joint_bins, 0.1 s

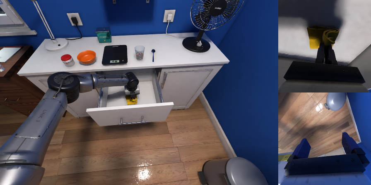R joints 7 116 10 103 120 -99 16, 365 -503 1060, 0 0 -100, 0 -100 0, 94. L joints 82 30 -109 72 90 -66 72, 614 218 631, 1 0 -100, 48 -87 0, 8. Torso joints 297. Base. Head 20 54. Camera 228 25 1277, 54 20 -81, 35 -94 0

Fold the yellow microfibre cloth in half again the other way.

128 128 128 128 128 128 128 255 128 128 128 128 128 128 129 59 128 128 128 128 128 128
